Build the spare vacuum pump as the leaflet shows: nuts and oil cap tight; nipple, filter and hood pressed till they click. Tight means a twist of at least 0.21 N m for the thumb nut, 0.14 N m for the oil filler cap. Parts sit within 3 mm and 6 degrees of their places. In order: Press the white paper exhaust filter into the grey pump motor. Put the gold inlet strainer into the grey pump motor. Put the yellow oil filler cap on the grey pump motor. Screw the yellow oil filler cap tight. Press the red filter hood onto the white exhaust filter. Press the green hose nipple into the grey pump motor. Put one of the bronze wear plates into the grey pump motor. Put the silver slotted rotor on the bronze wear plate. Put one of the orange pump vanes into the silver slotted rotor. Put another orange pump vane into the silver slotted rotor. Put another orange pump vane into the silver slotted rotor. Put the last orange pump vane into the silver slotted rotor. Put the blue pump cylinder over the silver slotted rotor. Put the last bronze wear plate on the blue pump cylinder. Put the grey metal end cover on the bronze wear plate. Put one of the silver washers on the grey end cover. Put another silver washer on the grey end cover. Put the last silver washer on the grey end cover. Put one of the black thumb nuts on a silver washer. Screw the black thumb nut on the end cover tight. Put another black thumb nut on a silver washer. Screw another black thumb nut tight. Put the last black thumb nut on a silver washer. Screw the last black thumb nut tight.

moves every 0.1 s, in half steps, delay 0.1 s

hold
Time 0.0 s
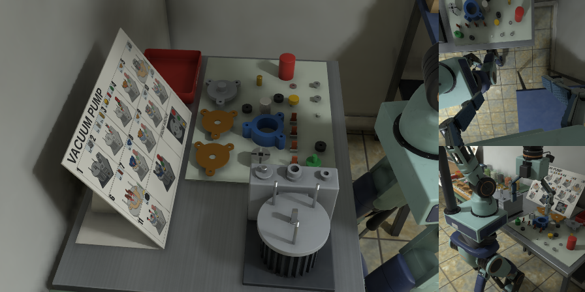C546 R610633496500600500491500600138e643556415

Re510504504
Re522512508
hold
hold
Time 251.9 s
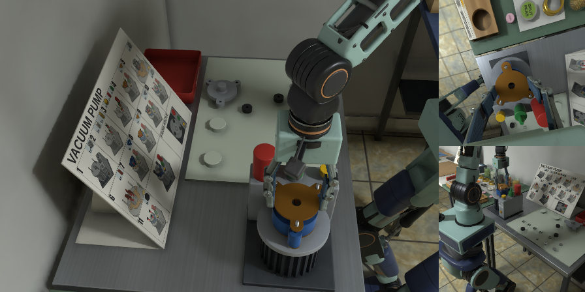C546 R530669373500600500400500509078e594553411

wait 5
R502500501
hold
R499500502
R499500502
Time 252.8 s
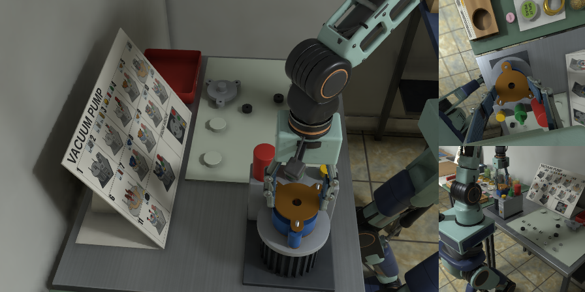C546 R530669373500600500400500509078e594553411

R500502500
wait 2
R502500501
hold
R500502500
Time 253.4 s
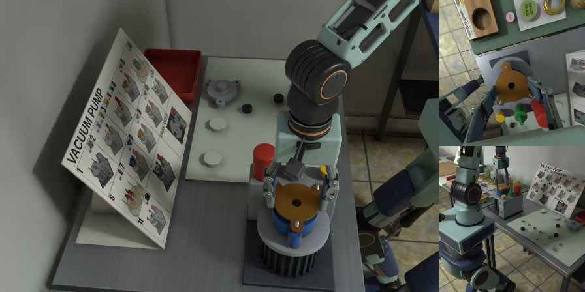C546 R530670373500600500400500509078e594553411

hold
hold
R500500500
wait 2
R500500500
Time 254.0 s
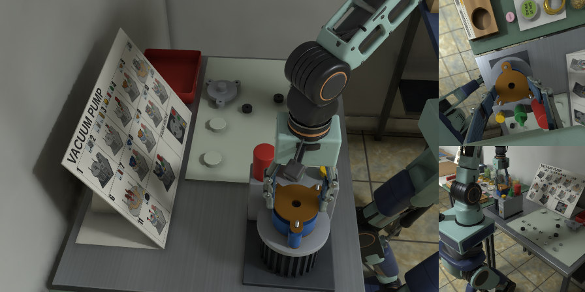C546 R530670373500600500400500509078e594553411

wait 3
R502500501
R502504501
R500506500
R500508500
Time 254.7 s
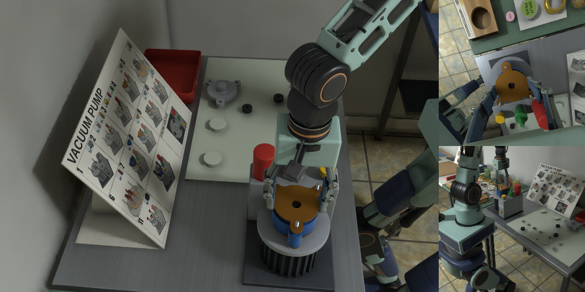C546 R530671373500600500400500509078e593554411

R500506500
R497506500
R497504500
R500498500
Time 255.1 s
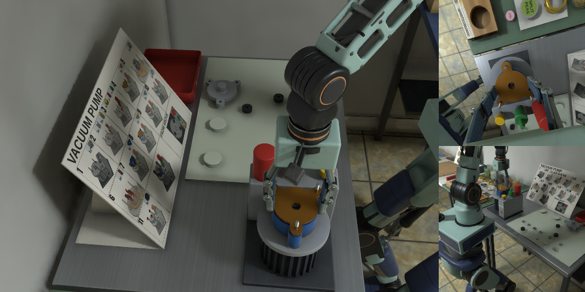C546 R530672373500600500400500509078e593554411

hold
hold
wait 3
R500500500500500500514
R500500500500500500510
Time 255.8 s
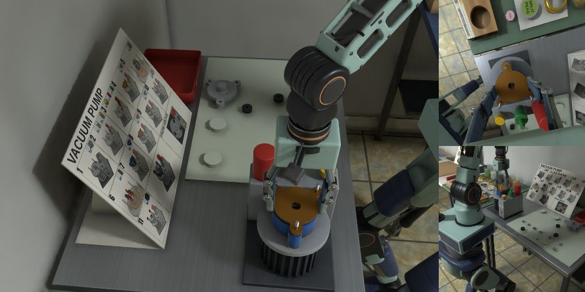C546 R530672373500600500400500509078e593554411

hold
hold
hold
hold
R500494500
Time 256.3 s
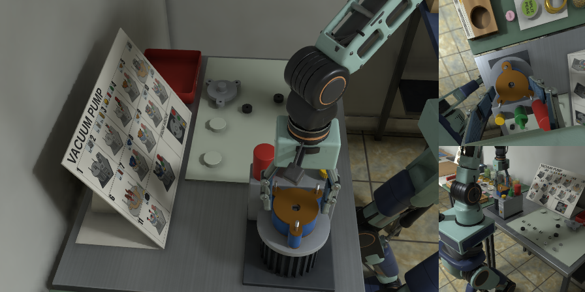C546 R530672373500600500400500509088e593554411

R500484500
R500472500
R502460501
R500446503
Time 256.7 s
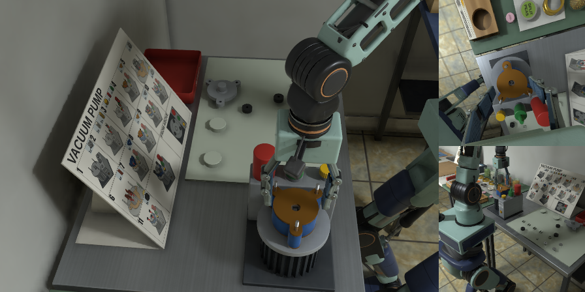C546 R530667373500600500400500509088e596553411

R495436509500500500497
R489444533
R484456558500500500494
R479478575
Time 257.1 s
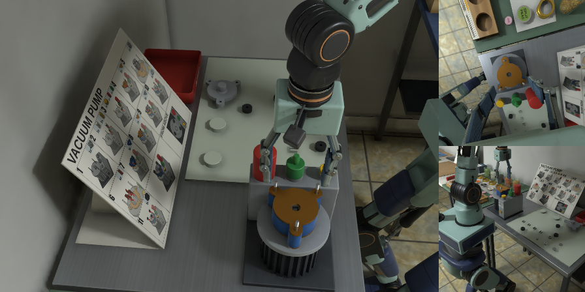C546 R528654380500600500400500509081e602550414

R473496583501500498496
R472506584
R473508588500500500497
R476506588
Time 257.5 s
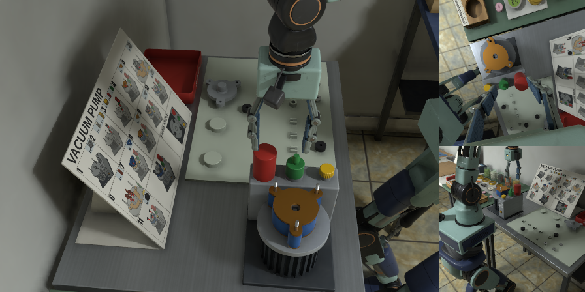C546 R523654396500600500400500509076e601551416

R475506590500500500496
R475508587
R473508588502500501496
R472508590
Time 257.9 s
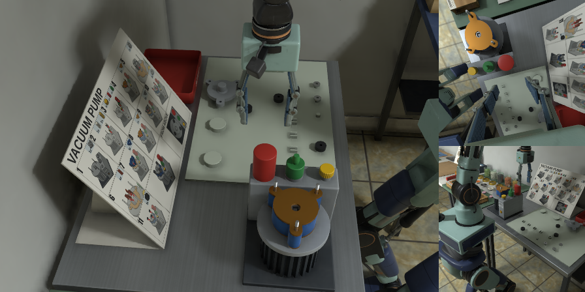C546 R516656418500600499400500509067e597552422

R470508588502500501496
R470508586
R471508581502500501497
R474508581
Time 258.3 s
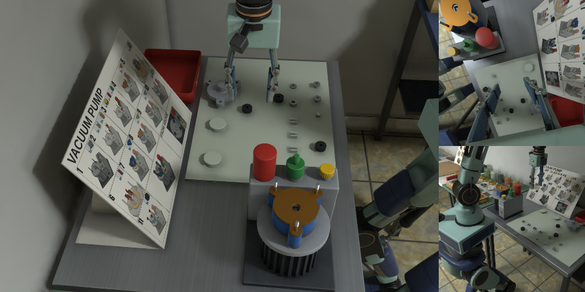C546 R511658434500600499400500509062e593554426

R479512582500502500496
R481520582
R481528582502500501496
R483536581
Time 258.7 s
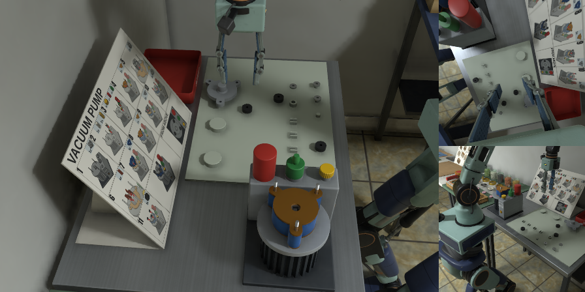C546 R505662455500600499400500509053e584560435

R484540576502500501496
R482544578
R482544578502500501497
R482544578
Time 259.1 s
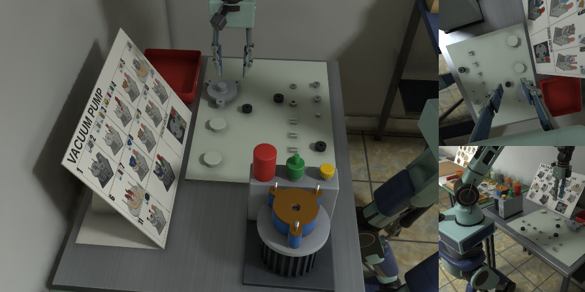C546 R502671472500600500400500509046e577567444

R481544576500500500496
R482544575
R483546571502500501500
R486556562
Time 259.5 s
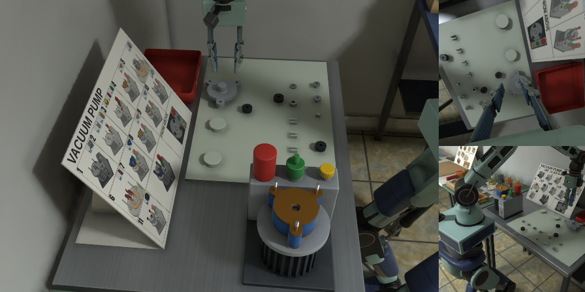C546 R498681488501600499400501509042e570577453

R488566550
R492572530
R495572514502500501503
R499560504
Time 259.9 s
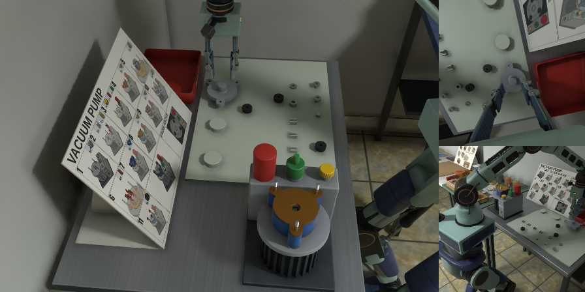C546 R496695495501600499400501509043e566585458

R500546500502500501495
R501532498
R500520500
R500510500
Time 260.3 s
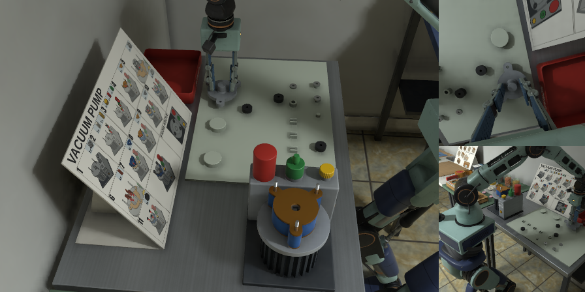C546 R496704496500600500400500509040e563590460

hold
hold
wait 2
R499498502500500500496
R499496502500500500492
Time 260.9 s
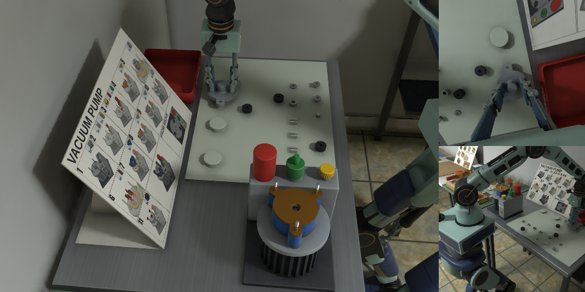C546 R496705496500600500400500509040e563590460

hold
R497498500
hold
hold
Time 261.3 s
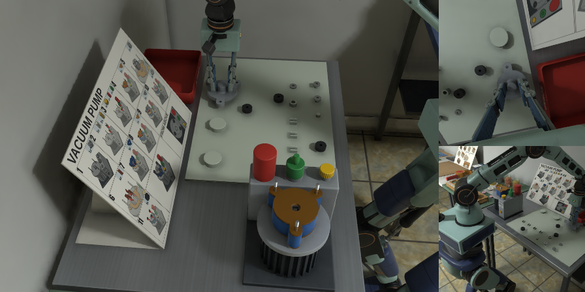C546 R496704496500600500400500509032e563590460

hold
R500500500500500500468
hold
hold
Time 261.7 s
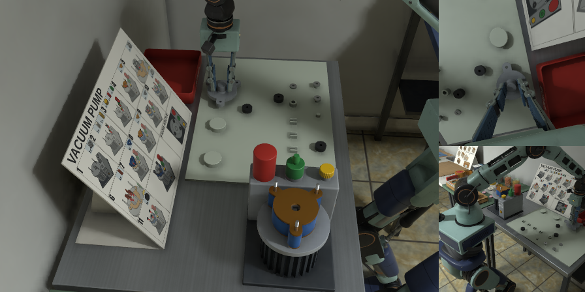C546 R496704496500600500400500509023e563590460

hold
hold
hold
R500492500
R498484499
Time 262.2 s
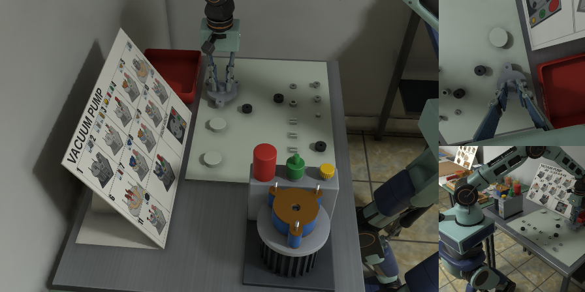C546 R496704496500600500400500509023e563590460

R498470499
R500458497
R501444496
R504434490
